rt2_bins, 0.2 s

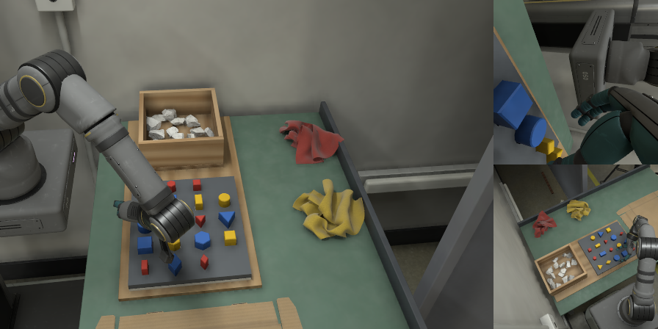R 347 -119 97, 20 67 -71, -94 33 4, 58, tips 13 4 105, 18 75 106, 3 75 106. Base. Camera 421 -851 897, 15 72 -67, 99 -16 5

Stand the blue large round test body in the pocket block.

0 129 126 148 112 138 109 0 128 122 127 128 133 127 128 135 127 128 128 128
